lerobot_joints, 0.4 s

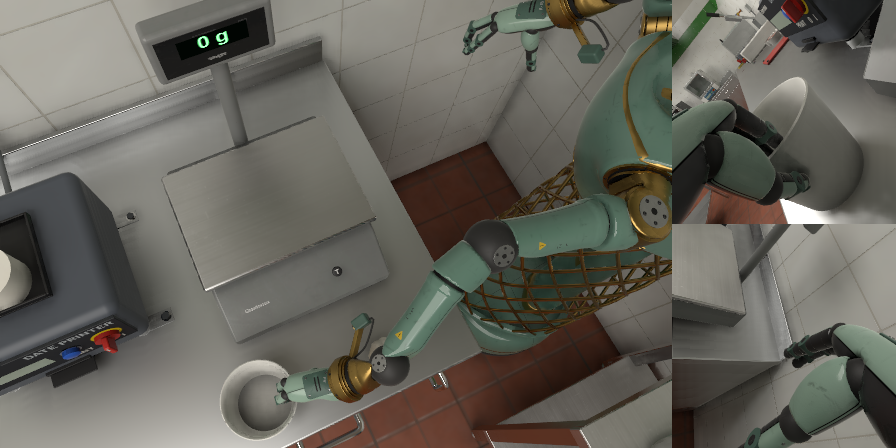R joints 155 10 79 95 117 82 -99, 328 19 307, 0 0 -100, 100 0 0, 81, tips 13 -10 103, 18 89 104, 3 90 105. L joints 105 29 -56 57 -65 35 99, 460 571 75, 23 16 -96, -79 -55 -27, 6, tips 13 -28 105, 18 -50 106, 3 -44 106. Torso joints 705. Camera 389 612 990, 11 -34 -93, -94 -35 2
{"right_j1.pos": 154.6, "right_j2.pos": 9.7, "right_j3.pos": 78.8, "right_j4.pos": 95.5, "right_j5.pos": 116.7, "right_j6.pos": 81.9, "right_j7.pos": -98.8, "right_grip.pos": 100, "right_thumb_x.pos": 12.6, "right_thumb_y.pos": -10.2, "right_thumb_z.pos": 103.3, "right_index_x.pos": 17.8, "right_index_y.pos": 89.0, "right_index_z.pos": 104.3, "right_middle_x.pos": 3.4, "right_middle_y.pos": 89.6, "right_middle_z.pos": 105.3, "left_j1.pos": 104.5, "left_j2.pos": 28.8, "left_j3.pos": -55.6, "left_j4.pos": 56.9, "left_j5.pos": -65.5, "left_j6.pos": 34.6, "left_j7.pos": 99.0, "left_grip.pos": 8, "left_thumb_x.pos": 12.9, "left_thumb_y.pos": -28.2, "left_thumb_z.pos": 104.9, "left_index_x.pos": 17.7, "left_index_y.pos": -49.7, "left_index_z.pos": 105.9, "left_middle_x.pos": 3.3, "left_middle_y.pos": -44.4, "left_middle_z.pos": 105.9, "t1.pos": 705.0}

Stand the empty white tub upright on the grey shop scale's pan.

{"right_j1.pos": 154.6, "right_j2.pos": 9.6, "right_j3.pos": 78.8, "right_j4.pos": 95.4, "right_j5.pos": 116.7, "right_j6.pos": 81.9, "right_j7.pos": -98.8, "right_grip.pos": 100, "right_thumb_x.pos": 12.6, "right_thumb_y.pos": -10.2, "right_thumb_z.pos": 103.3, "right_index_x.pos": 17.8, "right_index_y.pos": 89.0, "right_index_z.pos": 104.3, "right_middle_x.pos": 3.4, "right_middle_y.pos": 89.6, "right_middle_z.pos": 105.3, "left_j1.pos": 105.7, "left_j2.pos": 28.5, "left_j3.pos": -56.4, "left_j4.pos": 57.4, "left_j5.pos": -66.7, "left_j6.pos": 35.0, "left_j7.pos": 99.9, "left_grip.pos": 0, "left_thumb_x.pos": 13.0, "left_thumb_y.pos": -38.2, "left_thumb_z.pos": 102.1, "left_index_x.pos": 17.7, "left_index_y.pos": -41.7, "left_index_z.pos": 103.1, "left_middle_x.pos": 3.2, "left_middle_y.pos": -39.1, "left_middle_z.pos": 103.3, "t1.pos": 705.0}
